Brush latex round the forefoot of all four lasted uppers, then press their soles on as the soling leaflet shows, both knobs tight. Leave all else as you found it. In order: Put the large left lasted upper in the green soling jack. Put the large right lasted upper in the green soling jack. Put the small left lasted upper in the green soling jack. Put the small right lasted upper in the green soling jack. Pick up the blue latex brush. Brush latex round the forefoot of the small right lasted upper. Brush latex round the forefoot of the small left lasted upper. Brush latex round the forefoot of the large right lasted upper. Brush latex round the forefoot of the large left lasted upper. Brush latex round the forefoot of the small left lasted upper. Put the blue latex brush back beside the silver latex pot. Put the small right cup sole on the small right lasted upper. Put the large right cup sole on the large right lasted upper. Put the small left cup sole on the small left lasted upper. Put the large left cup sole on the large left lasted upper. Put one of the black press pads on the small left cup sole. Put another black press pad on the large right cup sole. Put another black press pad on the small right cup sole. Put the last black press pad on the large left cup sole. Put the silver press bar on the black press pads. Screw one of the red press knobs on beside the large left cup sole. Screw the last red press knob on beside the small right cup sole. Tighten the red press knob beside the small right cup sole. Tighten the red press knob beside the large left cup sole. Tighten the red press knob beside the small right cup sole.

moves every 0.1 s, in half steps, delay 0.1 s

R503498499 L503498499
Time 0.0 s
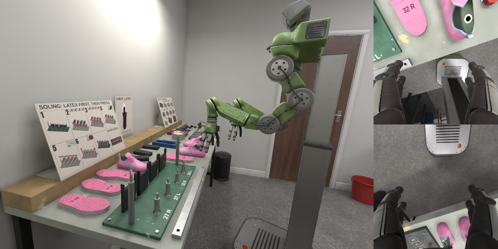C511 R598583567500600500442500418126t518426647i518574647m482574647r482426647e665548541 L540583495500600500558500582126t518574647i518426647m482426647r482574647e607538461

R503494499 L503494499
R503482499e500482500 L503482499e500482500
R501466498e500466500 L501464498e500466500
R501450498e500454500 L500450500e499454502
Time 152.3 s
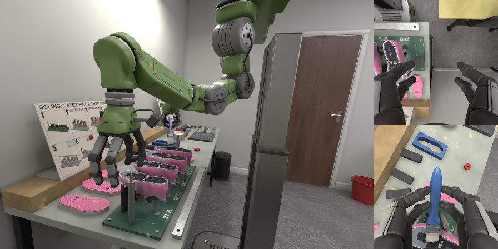C511 R480551497499588547598493516017t518484646i518517646m482512646r482482645e551506499 L466550342500600500475500403084t518550646i518450646m482449646r482550646e520509392

hold
R486476488e479492488
R470456467e458480477
R460464428
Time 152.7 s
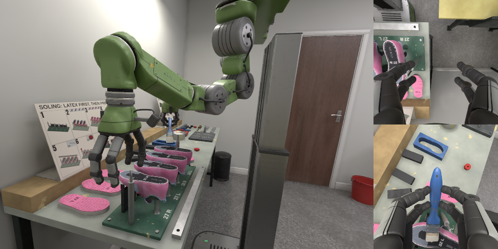C511 R477546494499588547598493516017t518484646i518517646m482512646r482482645e546504497 L466550342500600500475500403084t518550646i518450646m482449646r482550646e520509392

R462492392
R465510370
R463514365
R460516366
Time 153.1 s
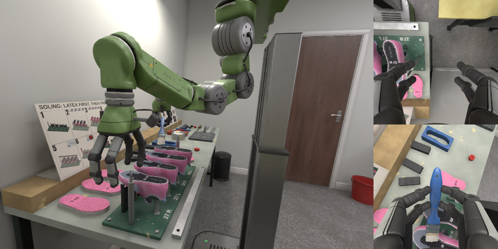C511 R469547470500588548598492516017t518484646i518517646m482512646r482482645e533497484 L466550342500600500475500403084t518550646i518450646m482449646r482550646e520509392

R457516368496500503500
R454516374
R459518385
R474532424
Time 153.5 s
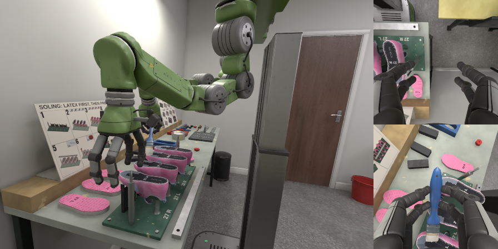C511 R459550444500587549598491515017t518484646i518517646m482512646r482482645e518490465 L466550342500600500475500403084t518550646i518450646m482449646r482550646e521509392

R487546465
R493542496
R491522509
R488510514
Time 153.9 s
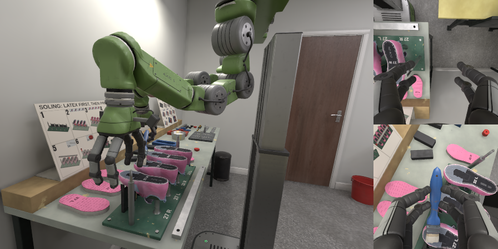C511 R457558440499588547598492516017t518484646i518517646m482512646r482482645e515491461 L466550342500600500475500403084t518550646i518450646m482449646r482550646e521509392

R487502516
R489492515e494504503
R493480512e497500505
R498466508e499492502
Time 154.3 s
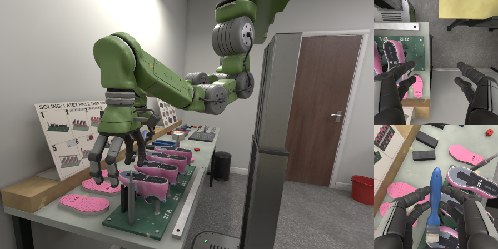C511 R454556442499588547598493516017t518484646i518517646m482512646r482482645e514492463 L466550342500600500475500403084t518550646i518450646m482449646r482550646e521509392

R502458505
R504470505
hold
hold
